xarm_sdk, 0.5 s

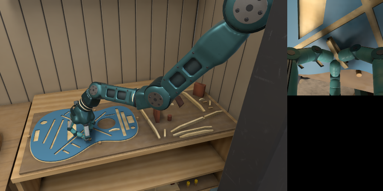R 407 416 32, -4 9 -100, -28 -96 -8, 9, tips 0 -12 135, 13 8 136, -10 6 136. Base. Camera -330 361 665, 82 -24 -52, -28 -96 0
arm.set_servo_cartesian([407.2, 416.0, 31.6, -175.7, 3.7, -15.9])
arm.set_gripper_position(52)
arm.move_thumb(0.0, -11.9, 135.5)
arm.move_index(13.1, 7.6, 136.3)
arm.move_middle(-9.9, 5.7, 135.5)
base.move(0.0, 0.0, 0.0)

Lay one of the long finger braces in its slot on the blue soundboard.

arm.set_servo_cartesian([408.4, 416.1, 21.6, -175.5, 4.2, -15.9])
arm.set_gripper_position(0)
arm.move_thumb(0.0, -10.5, 134.5)
arm.move_index(3.1, 1.6, 128.3)
arm.move_middle(-4.4, 6.7, 133.6)
base.move(-0.2, 0.0, 0.0)
